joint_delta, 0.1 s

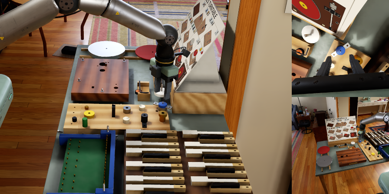R joints -7 54 5 66 -5 61 -20, 689 116 863, -1 0 -100, 54 -84 0, 48. Torso joints 484. Base. Camera 544 -1274 1673, 5 86 -51, 100 -3 5

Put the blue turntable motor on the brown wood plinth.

R496523502480498493495500
